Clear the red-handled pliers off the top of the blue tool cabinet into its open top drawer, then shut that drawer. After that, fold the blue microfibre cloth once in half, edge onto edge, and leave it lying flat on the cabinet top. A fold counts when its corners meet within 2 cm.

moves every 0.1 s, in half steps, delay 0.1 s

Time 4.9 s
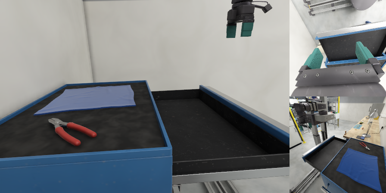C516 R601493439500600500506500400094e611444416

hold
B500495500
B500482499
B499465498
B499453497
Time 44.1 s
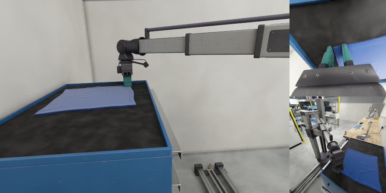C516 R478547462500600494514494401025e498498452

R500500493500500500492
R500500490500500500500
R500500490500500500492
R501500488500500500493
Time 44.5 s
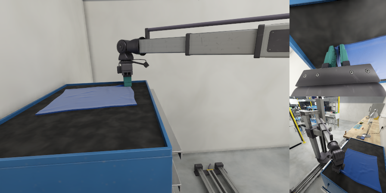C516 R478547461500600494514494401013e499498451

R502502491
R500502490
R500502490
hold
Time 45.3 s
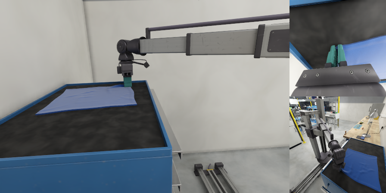C516 R478547459500600495514495401006e499498447

R500496497542500504500
R500492497544500505490
R499486494544500505500
R502480491544500505500
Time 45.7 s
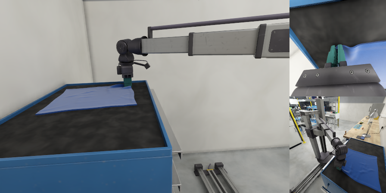C516 R478546458497597522513523403005e502498433

R501474488542500507500
R502470487541500506500
R503464482542500504500
R503460477544500505500
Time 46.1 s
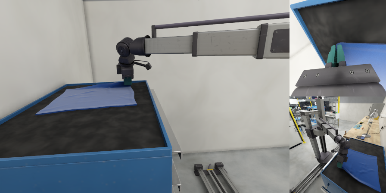C516 R479542456494589545512546412004e504498423

R503454472544500505500
R504450465544500505500
R507448455544500505500
R509446444541500506500
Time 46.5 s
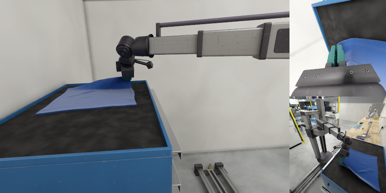C516 R479532450490569572510572431004e508498404

R510448434538500506500
R510452427534500505500
R511460423528500503500
R512472418519500502500
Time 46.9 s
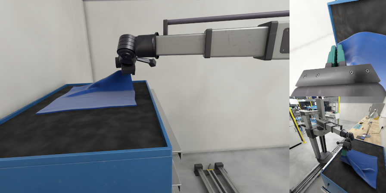C516 R481524438488552585507586449004e511498391

R512490414507500500500
R514506412496500499500
R512520414487502498500
R512530414480502497500
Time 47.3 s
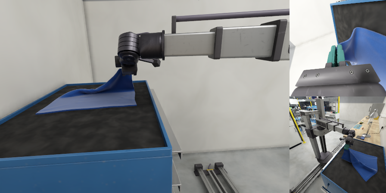C516 R483521422487546588507589454004e514498375

R511536416475500496500
R512540414471500495500
R513546417466500495500
R511546423464500495500
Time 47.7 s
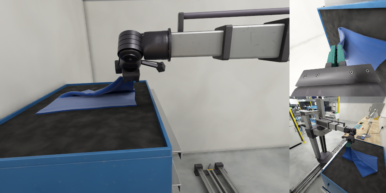C516 R486527405489559580508581442004e516498364

R507532450474500495500
R504516478
hold
hold
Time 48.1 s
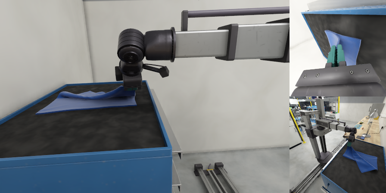C516 R488533394491571569510570429004e517498359

hold
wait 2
R500516497486500499500
R500532497470500497500
R501538496462500497500
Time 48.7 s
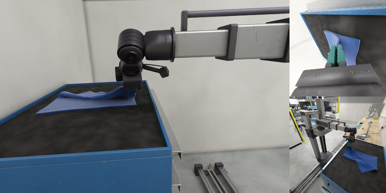C516 R488535394491575565510566425004e517498362

R501536496462500494500
R502534494462500494500
R502530494465500496528
R502518497477500497500
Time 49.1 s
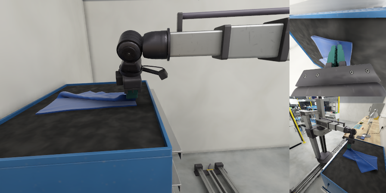C516 R488541393494588547512547413004e516498368

hold
hold
hold
hold
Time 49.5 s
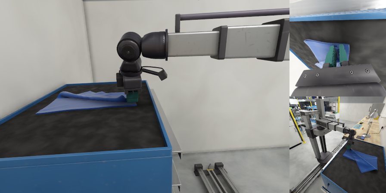C516 R488543392495593538513538408017e515498371

hold
hold
hold
hold
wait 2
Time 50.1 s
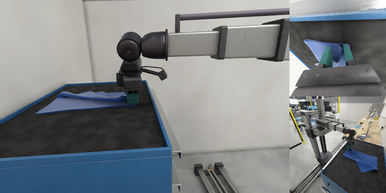C516 R488543392495593537513538408032e515498371

hold
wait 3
R500490500e500490500
R500474500e500474500
R500462500e500462500
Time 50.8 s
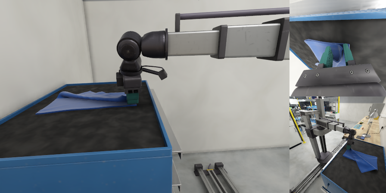C516 R488541392495593538513538408032e515496371

R500462500e500462500
R500474500e500474500
hold
hold
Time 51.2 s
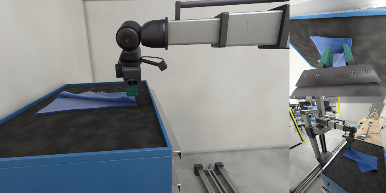C516 R488536392495593537513538408032e515491371

hold
hold
R476500522499506502496
R448500546498512506500
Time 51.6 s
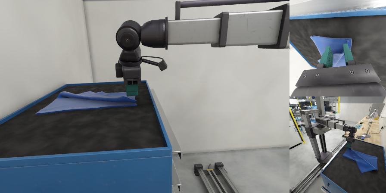C516 R487536394495593537512538408032e514491372

R421502571496518509500
R407504583494522511500
R402504589490524513500
R398506591485524514500
